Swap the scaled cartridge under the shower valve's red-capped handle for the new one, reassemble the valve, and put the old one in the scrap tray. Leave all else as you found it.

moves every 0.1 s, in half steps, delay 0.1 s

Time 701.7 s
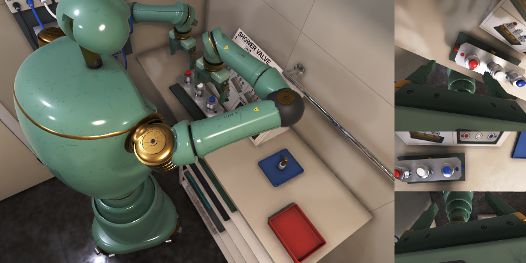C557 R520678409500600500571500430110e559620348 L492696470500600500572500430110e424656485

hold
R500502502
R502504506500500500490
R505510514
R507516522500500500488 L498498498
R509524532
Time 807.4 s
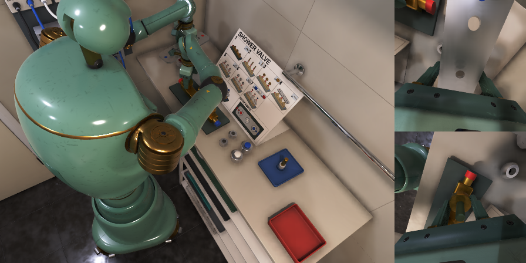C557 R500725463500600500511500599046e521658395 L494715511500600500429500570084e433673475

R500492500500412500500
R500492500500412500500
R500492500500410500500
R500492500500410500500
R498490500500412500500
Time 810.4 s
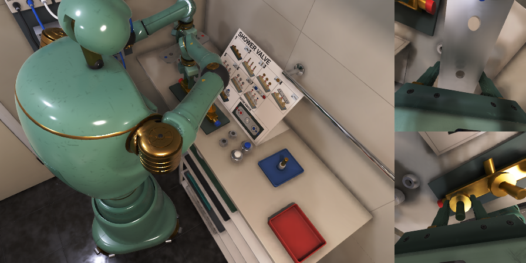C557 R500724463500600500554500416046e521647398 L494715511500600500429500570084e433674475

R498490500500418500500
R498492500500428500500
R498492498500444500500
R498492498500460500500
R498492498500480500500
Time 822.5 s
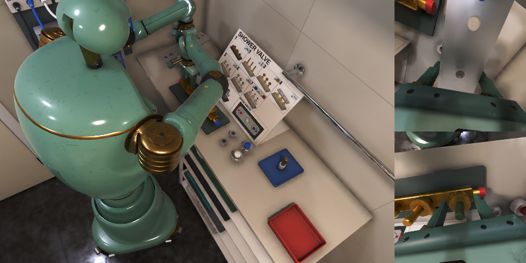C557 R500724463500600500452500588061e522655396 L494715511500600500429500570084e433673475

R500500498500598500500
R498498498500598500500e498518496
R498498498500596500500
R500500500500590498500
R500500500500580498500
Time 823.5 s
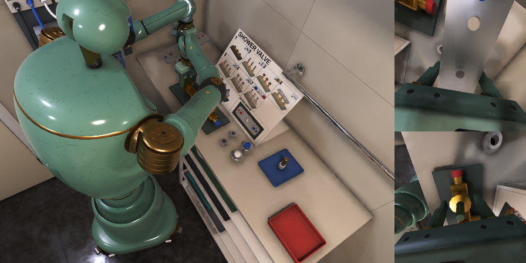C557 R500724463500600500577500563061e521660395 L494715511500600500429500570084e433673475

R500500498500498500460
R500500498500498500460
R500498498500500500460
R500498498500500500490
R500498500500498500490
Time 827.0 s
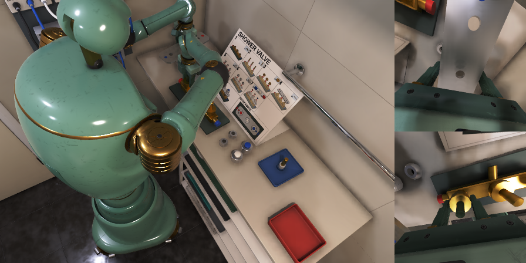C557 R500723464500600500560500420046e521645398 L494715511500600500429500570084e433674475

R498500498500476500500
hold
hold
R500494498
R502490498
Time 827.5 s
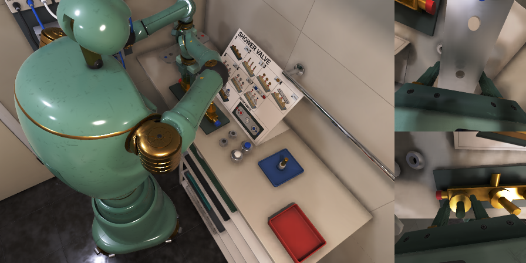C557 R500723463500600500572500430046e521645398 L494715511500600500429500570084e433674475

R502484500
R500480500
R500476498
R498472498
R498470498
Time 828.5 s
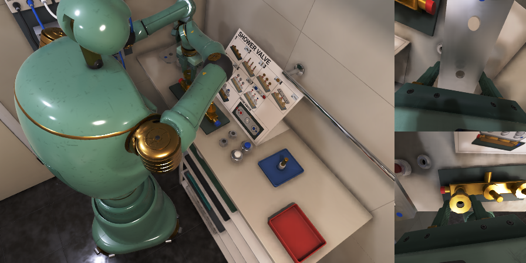C557 R500710463500600500571500430046e522637397 L494715511500600500429500570084e433674475

R502466492
R505464484
R511472467e537484476
R518486449
R525496435
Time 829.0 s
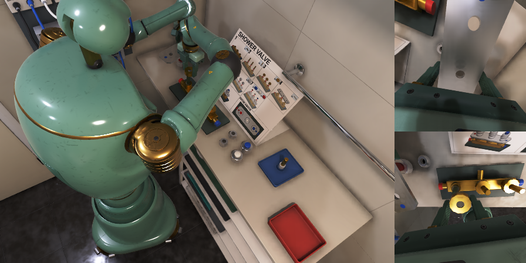C557 R502703458501600500571500430046e527632394 L494715511500600500429500570084e433674475

R529500425
R530502419
R530502417
R530502415
R528504415
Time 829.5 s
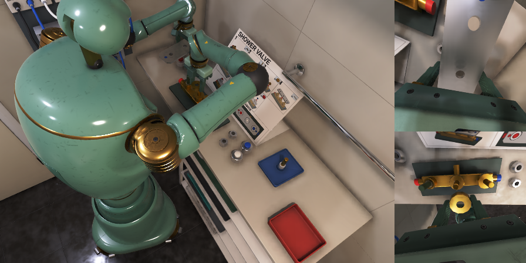C557 R510703437500600501571500430046e544628379 L494715511500600500429500570084e433674475

R530506415
R532506414
R530504417
R530502417
R530502417
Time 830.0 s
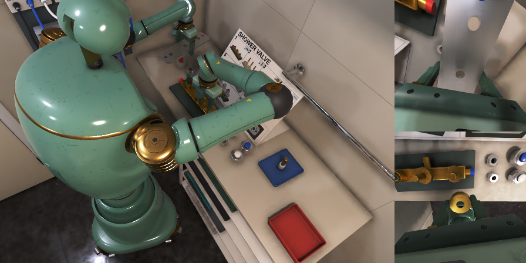C557 R519705414500600501572500430046e556627359 L494715511500600500429500570084e433674475

R530504417
R528506417
R526510419
R527518425
R523530435
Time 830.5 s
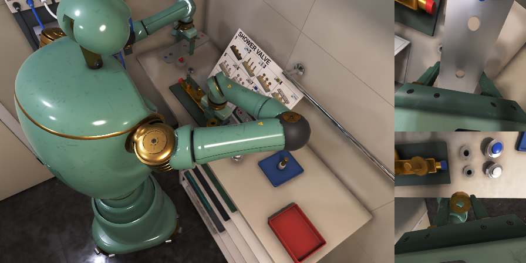C557 R527707390500600501572500430046e563627332 L494715511500600500429500570084e433674475

R516544453
R509556472
R503560486
R500560496
R500560498
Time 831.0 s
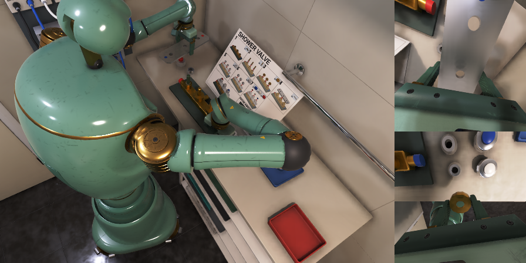C557 R530723383500600500571500430046e564636328 L494715511500600500429500570084e433674475

R502558500
R500548500
R498536498
R498524498
R500514500
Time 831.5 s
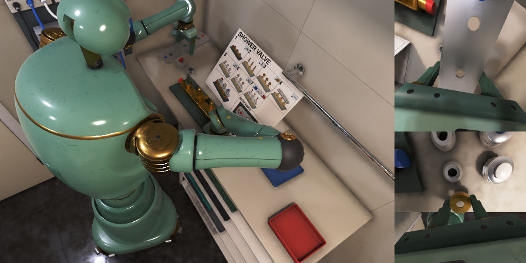C557 R530735382500600500571500430046e564642330 L494715511500600500429500570084e433674475

R500510500
R498510500
R498510500
R498510498
hold
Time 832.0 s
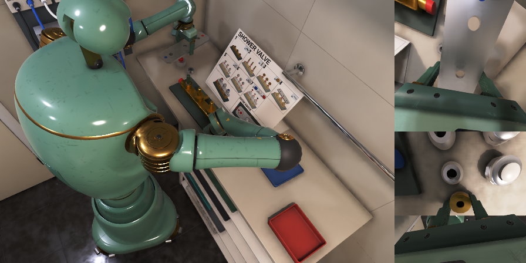C557 R530739382500600500571500430046e564645332 L494715511500600500429500570084e433674475

hold
hold
R498500500500500500516
hold
R500498500
hold
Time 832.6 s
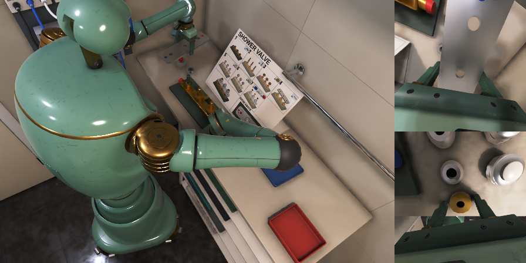C557 R530739383500600500571500430062e564645332 L494715511500600500429500570084e433674475

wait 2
R498494500
R498484500
R500472500
R500460498500500500503
R498446498
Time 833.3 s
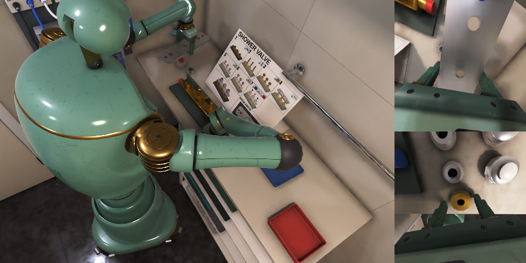C557 R530734383500600500571500430062e564642330 L494715511500600500429500570084e433674475

R498436498500500500491
R498426502
R496422510500500500495
R489426525
R484434539
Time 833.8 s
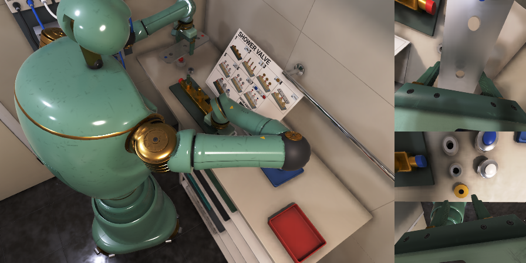C557 R529715384500600501571500430051e563631328 L494715511500600500429500570084e433674475

R479450557
R471466571498500500497
R470482577500500500507
R468492580
R470496579
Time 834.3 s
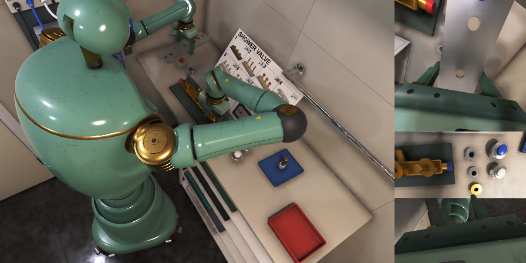C557 R523705403501600500571499430048e560626348 L494715511500600500429500570084e433674475

R470498579500500502497
R472498579
R472498579502500500500
R472496579
R472496577502500500497
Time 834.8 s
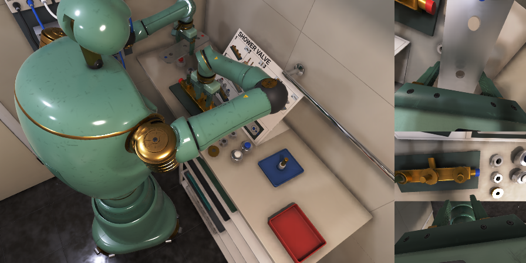C557 R514704425500600499571499430045e551628369 L494715511500600500429499570084e433674475

R472494579
R470494581
R470496579
R472498577502500498497
R473500573502500498507
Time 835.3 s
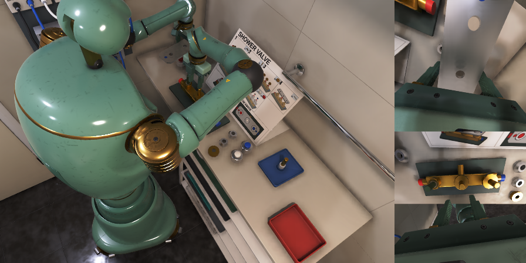C557 R506703447500600499571499430039e536630387 L494715511500600500429500570084e433674475

R477500567
R482504553
R486512539504500500500
R493520524
R499526514502500500503
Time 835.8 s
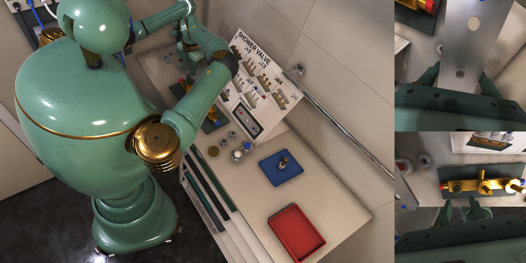C557 R501704462500600499571500430039e525633395 L494715511500600500429500570084e433674475

R500528508
R498530502500500498495
R498528498
R498528496502500500500
R500528498
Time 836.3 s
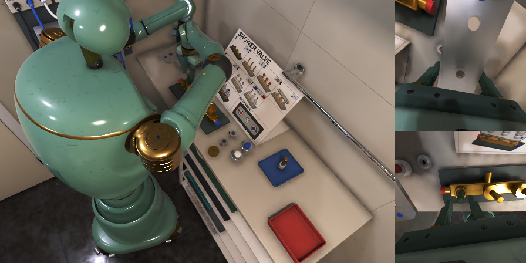C557 R500712464500600499571499430037e522639397 L494715511500600500429500570084e433674475

R502528498
R500522498
R498514498
hold
R500502500
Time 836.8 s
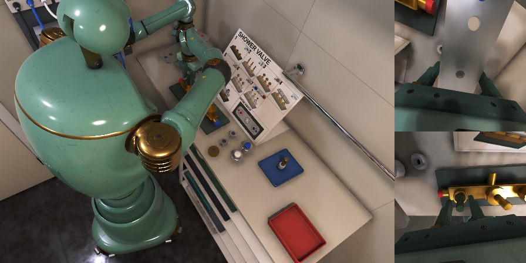C557 R500719463500600500571500430037e522643397 L494715511500600500429500570084e433674475

hold
hold
R498498498500500500463
hold
hold
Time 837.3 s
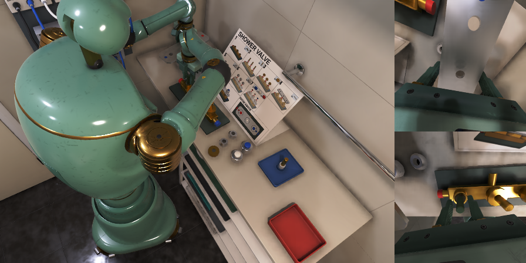C557 R500719463500600500571500430019e522643397 L494715511500600500429500570084e433674475

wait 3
R498496500
R498492500
R498490500
R500492498
R500494498
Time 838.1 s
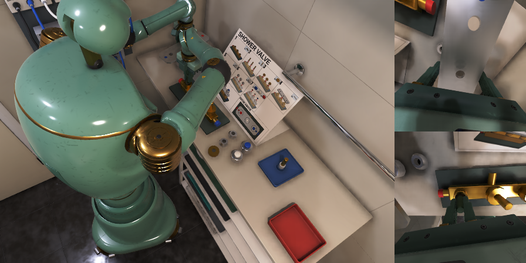C557 R500718464500600500571500430015e522643397 L494715511500600500429500570084e433674475

R500494498
hold
hold
hold
R500494500
R500490500
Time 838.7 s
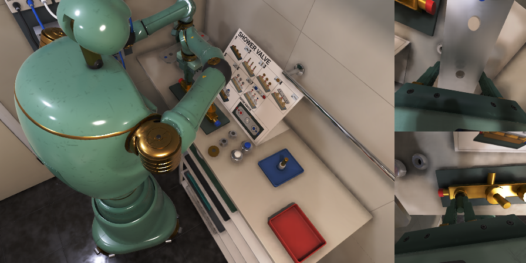C557 R500717463500600500571500430015e522642397 L494715511500600500429500570084e433674475

R498484498
R498482498
R500480498
R498480498
R498480498
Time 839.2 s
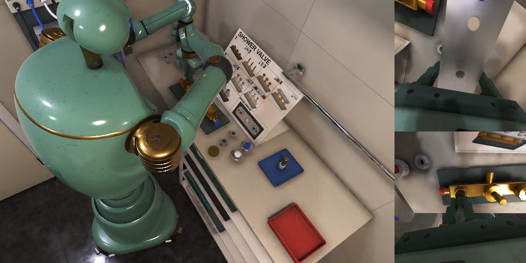C557 R500713463500600500571500430015e523639397 L494715511500600500429500570084e433674475

R500482498
R500484500
R498488500
R498492498
hold
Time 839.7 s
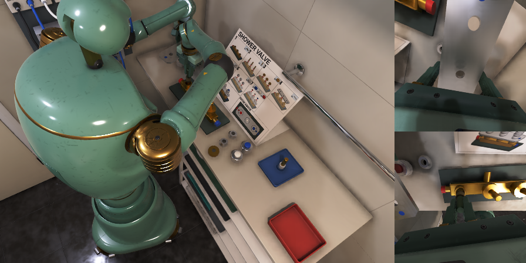C557 R500709463500600500571500430015e523637397 L494715511500600500429500570084e433674475

hold
hold
R498492500
R498482500
R498468500
R500458496
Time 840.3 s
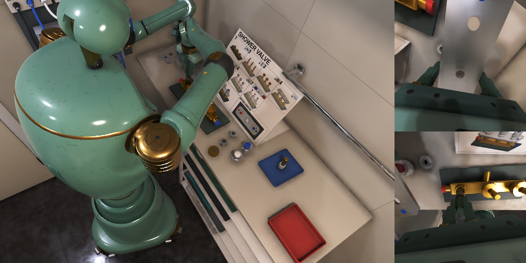C557 R500707464500600500571500430015e523634397 L494715511500600500429500570084e433674475

R505454488
R513458477
R526472459
R537486444
R547494434
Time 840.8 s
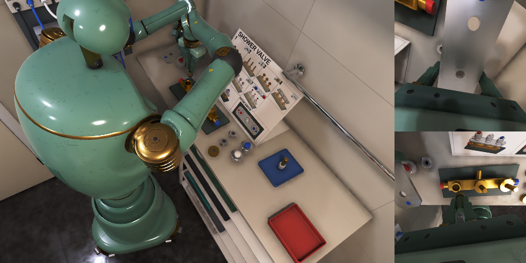C557 R504697457500600501571500430015e533627389 L494715511500600500429500570084e433674475

R551498428
R551498424
R547500424
R549500424
R551502424
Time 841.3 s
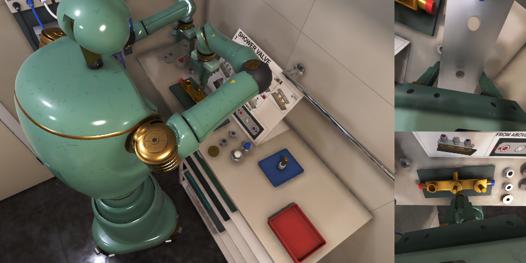C557 R517697439500600501571501430015e546624375 L494715511500600500429500570084e433674475

R551502424
R551502424
R548504422
R546504422
R548506422
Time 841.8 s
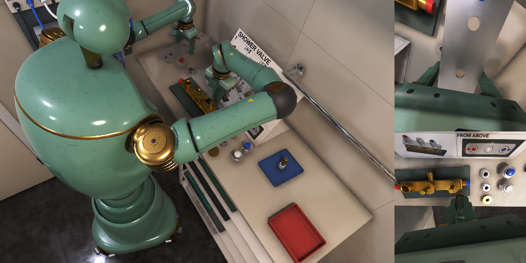C557 R532698416500600501571501430015e559622349 L494715511500600500429500570084e433674475

R546508422
R544508422
R544506422
R542506422
R543506424
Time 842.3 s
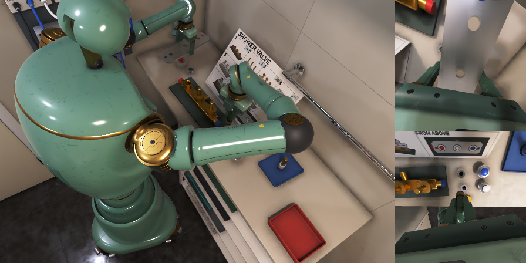C557 R544700395500600501571501430015e562624325 L494715511500600500429500570084e433674475

R545508424
R544510422
R544508420
R544508420
R544506418
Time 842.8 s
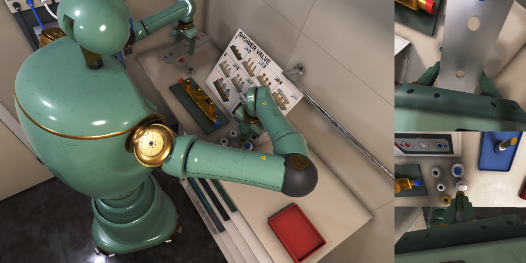C557 R556702374500600501571501430015e558629301 L494715511500600500429500570084e433674475

R546506420
R545514424
R541522428
R531528445e478512465
R520530465e491494486 Le504500496
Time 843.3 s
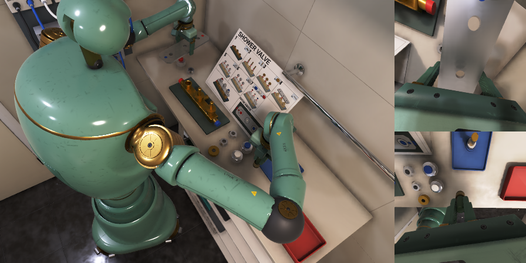C557 R568706353500600501571501430015e550636284 L494715511500600500429500570084e433673475

R509520484
R504506494
hold
hold
hold
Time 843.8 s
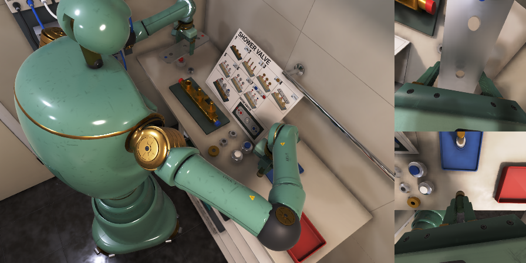C557 R570710350500600500571500430015e550636283 L494715511500600500429500570084e433674475

R498504500500504500500
R500510498500510500500
R500518496500518500500
R500524494500526500500
R500526494500528500500e500512500
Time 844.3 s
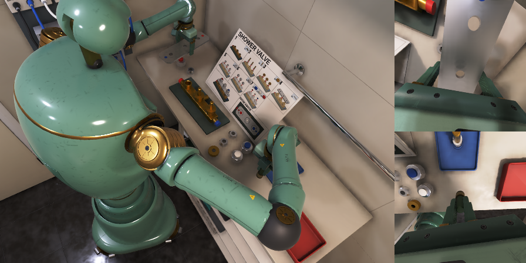C557 R570712350500600500566500424015e550636283 L494715511500600500429500570084e433674475

R500526496500528498500
R500526496500528498500
R500524496500528500500e502510502
R502526496502528500500 Le500492498
R502524496502526500500e500512502
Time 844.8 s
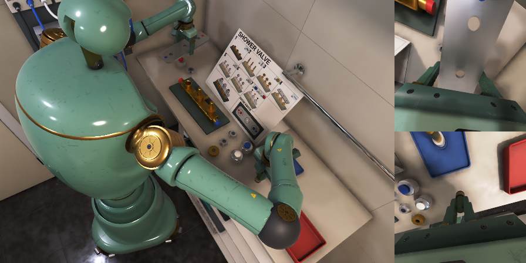C557 R571721348500600500540500408015e551638285 L494715511500600500429500570084e433674475

R500516496500520500500 Le502494498
R500512496500514500500e498516498
R500504500 Le502492498
R498502498500502500500e498510496
Le500492498
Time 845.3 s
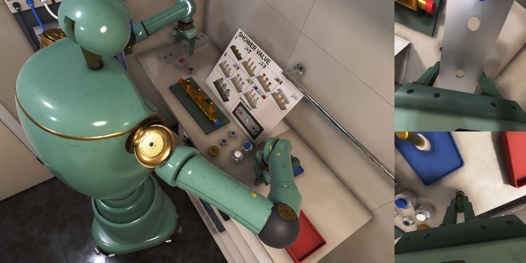C557 R571725348500600500527500404015e551639285 L494715511500600500429499570084e433675475

R498500498e498508498
Le502492498
Re498508498
hold
hold
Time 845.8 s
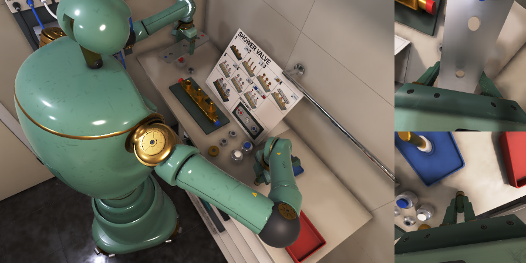C557 R571725348500600500527500404015e551640285 L494715511500600501429500570084e433674475

hold
hold
R498502500
R498506500
R500510500
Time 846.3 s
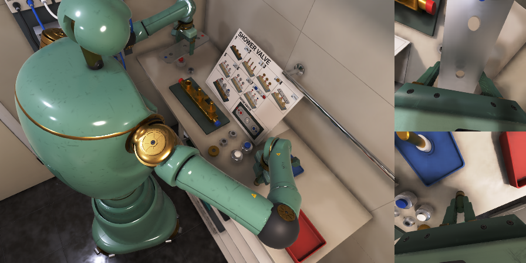C557 R571726348500600500526500404015e551640285 L494715511500600500429500570084e433674475

R500510500
R498510498e500508500
R498510498 Le500492498
R498508500e500508502
R498506500 Le502494498
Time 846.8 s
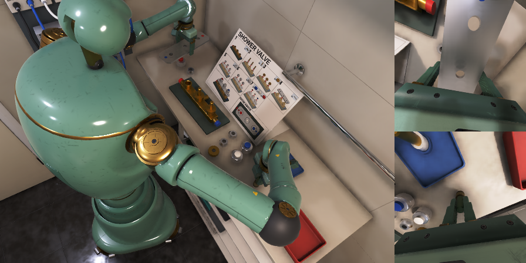C557 R571729348500600500527500404015e552641286 L494715511500600501429500570084e433674475

Re498510496
Le500494498
Re498506498
hold
hold
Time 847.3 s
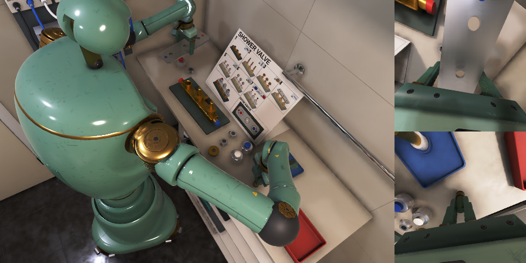C557 R571729348500600500527500404015e552642286 L494715511500600500429500570084e433675475

R500500500500500500523
hold
hold
hold
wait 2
R498492500
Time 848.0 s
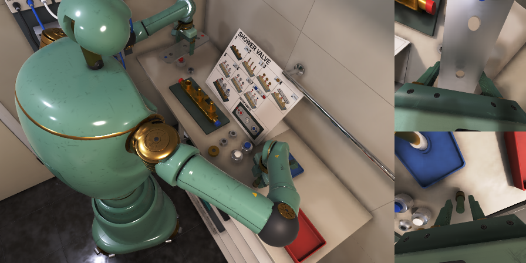C557 R571730348500600500527500404038e552642286 L494715511500600500429500570084e433674475

R498484500
R500472500
R500462500
R504452502
R510450508
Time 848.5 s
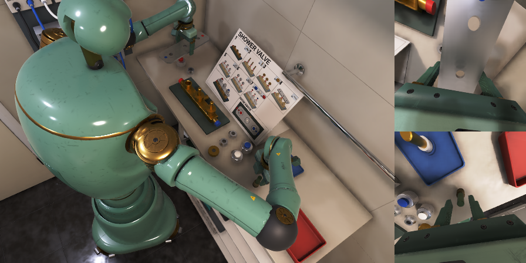C557 R571721348500600500527500404038e550641283 L494715511500600500429500570084e433674475

R525462519500496500500
R539478530500490500500
R546490536500490500500
R548496536500490500500
R550496538500490500500
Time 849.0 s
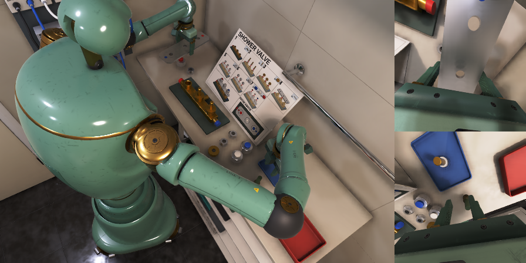C557 R582715356500600500534500406038e555639292 L494715511500600500429499570084e433674475

R550496538500492498500
R550498536500492498500
R550498534500490500500
R541504528500492500500
R529510521500494498500
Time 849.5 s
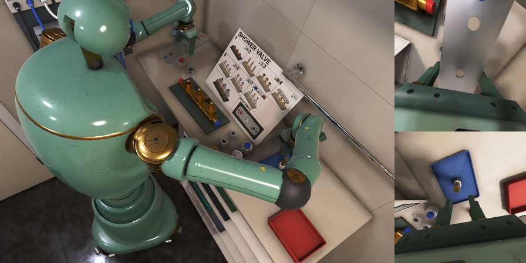C557 R594715365499600500541500409038e560637304 L494715511500600501429499570084e433674475

R517516511
R510522506
R504520502
R500514498
hold
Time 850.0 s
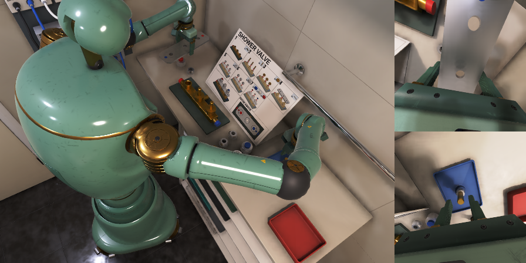C557 R598721368500600499543499410038e562640311 L494715511500600500429500570084e433674475

hold
R498498500
hold
R498500500
R500504500502502500500
R500510498502506500503
R500514498500512500500
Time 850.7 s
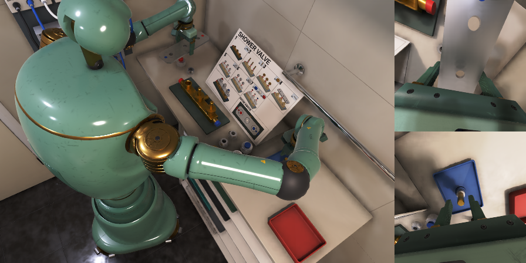C557 R598722368500600500542500409038e562640311 L494715511500600500429500570084e433674475

R500516500500514500497
R500518500500514500500
R500518498500514500500
R500514498500510500500
R500512500500508498500
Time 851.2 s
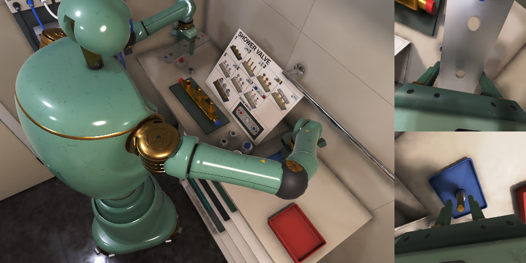C557 R599727368500600500529500404036e562643312 L494715511500600500429500570084e433674475

R498506500
R498500498500502500500
hold
hold
R500500500500500500464
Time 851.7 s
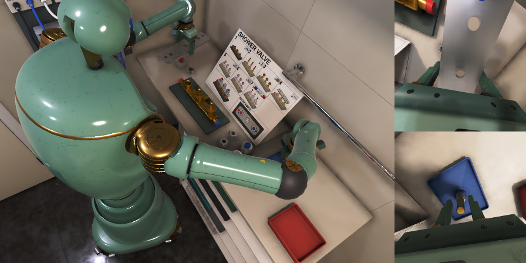C557 R599728368500600500527500404036e562643312 L494715511500600500429500570084e433674475

hold
R498498500
hold
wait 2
R500492498
R500486498
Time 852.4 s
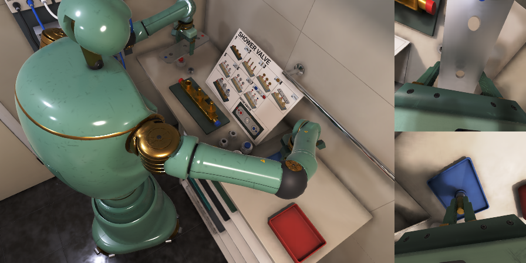C557 R599728368500600500527500404015e562643312 L494715511500600500429500570084e433674475

R500480500
R498478500
R498476500
R498470500
R498460502
